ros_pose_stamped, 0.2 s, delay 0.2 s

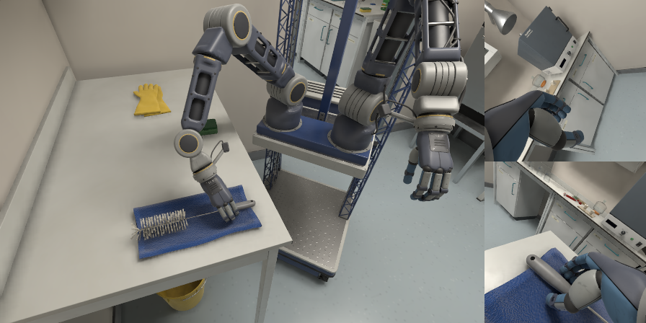R 692 -105 28, -23 17 -96, 59 81 0, 39, tips 13 13 104, 18 66 105, 4 65 105, -11 66 102. L 600 281 220, 10 3 -99, -93 -34 -11, 35, tips 13 -15 104, 18 -63 105, 3 -63 106, -10 -64 102. Camera 1091 129 616, -67 -33 -67, -46 89 1
right_pose: {position: {x: 0.6922, y: -0.1052, z: 0.0276}, orientation: {x: -0.307, y: -0.941, z: -0.045, w: 0.139}}
right_gripper: {position: 0.0394}
right_thumb: {thumb_x: 0.0126, thumb_y: 0.0134, thumb_z: 0.1042}
right_index: {index_x: 0.0181, index_y: 0.0655, index_z: 0.1052}
right_middle: {middle_x: 0.0039, middle_y: 0.0653, middle_z: 0.1052}
right_ring: {ring_x: -0.0107, ring_y: 0.0656, ring_z: 0.1024}
left_pose: {position: {x: 0.5999, y: 0.2805, z: 0.2198}, orientation: {x: -0.818, y: 0.573, z: -0.031, w: 0.043}}
left_gripper: {position: 0.0353}
left_thumb: {thumb_x: 0.0128, thumb_y: -0.0154, thumb_z: 0.1044}
left_index: {index_x: 0.0176, index_y: -0.0632, index_z: 0.1051}
left_middle: {middle_x: 0.0030, middle_y: -0.0634, middle_z: 0.1056}
left_ring: {ring_x: -0.0105, ring_y: -0.0637, ring_z: 0.1018}

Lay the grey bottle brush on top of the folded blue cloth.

right_pose: {position: {x: 0.6926, y: -0.1054, z: 0.0553}, orientation: {x: -0.307, y: -0.941, z: -0.045, w: 0.139}}
right_gripper: {position: 0.0442}
right_thumb: {thumb_x: 0.0126, thumb_y: 0.0115, thumb_z: 0.1042}
right_index: {index_x: 0.0181, index_y: 0.0679, index_z: 0.1052}
right_middle: {middle_x: 0.0039, middle_y: 0.0681, middle_z: 0.1052}
right_ring: {ring_x: -0.0107, ring_y: 0.0681, ring_z: 0.1024}
left_gripper: {position: 0.0352}
left_thumb: {thumb_x: 0.0127, thumb_y: -0.0153, thumb_z: 0.1036}
left_index: {index_x: 0.0173, index_y: -0.0640, index_z: 0.1053}
left_middle: {middle_x: 0.0031, middle_y: -0.0638, middle_z: 0.1055}
left_ring: {ring_x: -0.0104, ring_y: -0.0631, ring_z: 0.1022}
